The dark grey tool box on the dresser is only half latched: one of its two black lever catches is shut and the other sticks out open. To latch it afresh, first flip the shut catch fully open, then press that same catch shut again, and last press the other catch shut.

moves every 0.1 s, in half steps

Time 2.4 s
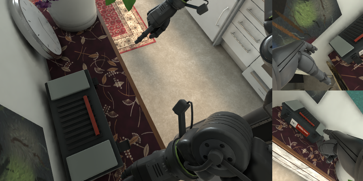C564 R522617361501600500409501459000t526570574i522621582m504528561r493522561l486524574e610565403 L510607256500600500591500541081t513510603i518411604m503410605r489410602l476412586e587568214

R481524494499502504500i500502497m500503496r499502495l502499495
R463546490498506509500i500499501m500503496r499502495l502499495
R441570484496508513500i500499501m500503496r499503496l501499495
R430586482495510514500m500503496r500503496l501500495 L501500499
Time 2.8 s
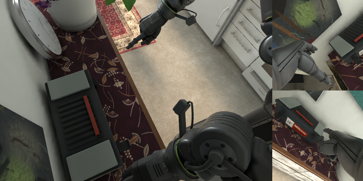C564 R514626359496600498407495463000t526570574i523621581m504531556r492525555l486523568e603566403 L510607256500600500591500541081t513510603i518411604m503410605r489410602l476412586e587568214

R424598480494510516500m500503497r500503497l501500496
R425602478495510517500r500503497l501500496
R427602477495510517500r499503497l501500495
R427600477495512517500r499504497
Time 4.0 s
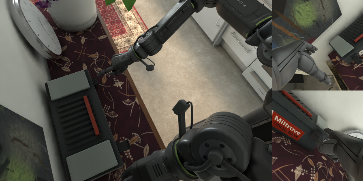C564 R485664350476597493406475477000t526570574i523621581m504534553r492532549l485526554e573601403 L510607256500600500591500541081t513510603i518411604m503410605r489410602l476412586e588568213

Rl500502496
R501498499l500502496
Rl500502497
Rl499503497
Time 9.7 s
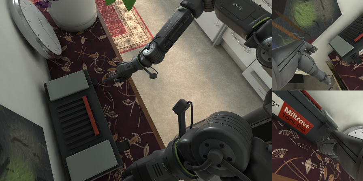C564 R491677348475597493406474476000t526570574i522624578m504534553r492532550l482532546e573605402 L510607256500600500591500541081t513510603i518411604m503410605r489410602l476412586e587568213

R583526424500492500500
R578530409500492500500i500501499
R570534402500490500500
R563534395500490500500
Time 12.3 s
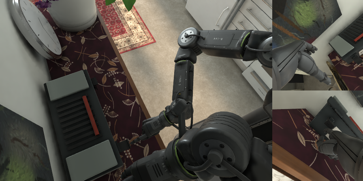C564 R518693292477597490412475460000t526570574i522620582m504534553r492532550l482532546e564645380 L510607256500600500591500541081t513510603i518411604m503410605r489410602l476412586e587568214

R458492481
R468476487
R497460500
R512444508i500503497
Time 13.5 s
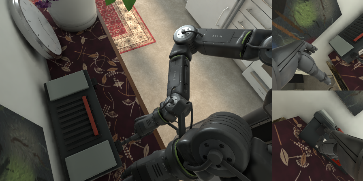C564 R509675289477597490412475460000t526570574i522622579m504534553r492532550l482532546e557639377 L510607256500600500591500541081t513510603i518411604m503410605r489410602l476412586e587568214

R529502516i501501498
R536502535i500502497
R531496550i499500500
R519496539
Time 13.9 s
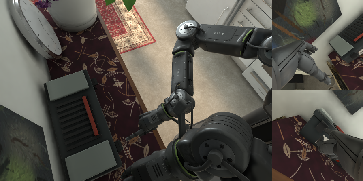C564 R514675294476597490412474461000t526570574i523623579m504534553r492532550l482532546e561636383 L510607256500600500591500541081t513510603i518411604m503410605r489410602l476412586e587568214

R509498519i500499501
hold
hold
Ri500502498
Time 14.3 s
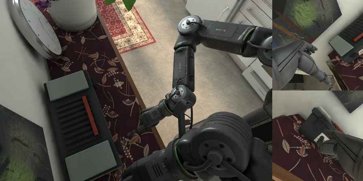C564 R515675297477597490412475460000t526570574i523620583m504534553r492532550l482532546e562635385 L510607256500600500591500541081t513510603i518411604m503410605r489410602l476412586e587568214

R504494504t498487514i498488511m500498514r500497513l501497510
R508482524500496500500t491450530i495458522m499520545r499515544l500504533
R514468547500490500500t490435529i496465521m499539550r497546550l497526545
R520452573500484500500t489439518i497478511m499551536r498551538l494552533
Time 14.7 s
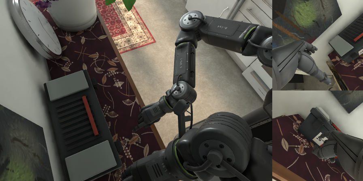C564 R516673301477597489413475458021t520534601i519589602m504545594r491541590l481533577e563630389 L510607256500600500591500541081t513510603i518411604m503410605r489410602l476412586e587568214

R525442588500480500500t493458503i499496503r499543514l496551511
R529438596500480500500t496477498i499504500m500523501r500524501l496534495
R529442596500480500500t499488497m500512499
R524452581500482500500r500507499l500507496
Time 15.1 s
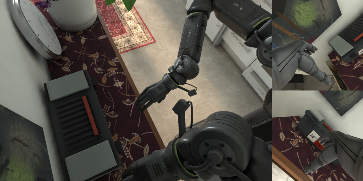C564 R520663318478597486419474448081t513492604i517588604m503587606r490587603l477585587e574602403 L510607256500600500591500541081t513510603i518411604m503410605r489410602l476412586e587568213

R517462559500486500500i500501500r500503499
R510478534m500501500
hold
hold
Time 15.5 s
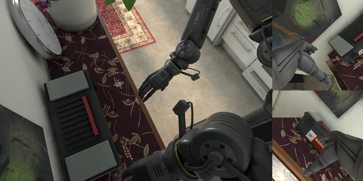C564 R522658325479596485422474443081t513489603i517590604m503590605r490590602l477585587e581587405 L510607256500600500591500541081t513510603i518411604m503410605r489410602l476412586e587568213

hold
hold
hold
hold
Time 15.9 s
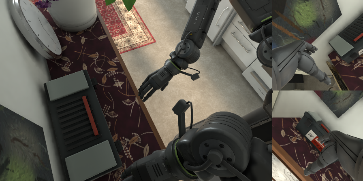C564 R522658325479597485422474443081t513489603i517589604m503590605r490590602l477585587e581587405 L510607256500600500591500541081t513510603i518411604m503410605r489410602l476412586e587568213

hold
hold
hold
hold
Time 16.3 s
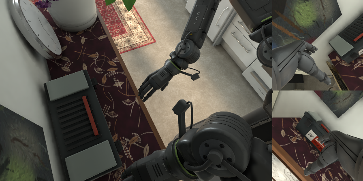C564 R522658325479597485422474443081t513489603i517589604m503590605r490590602l477586587e581587405 L510607256500600500591500541081t513510603i518411604m503410605r489410602l476412586e587568213

done
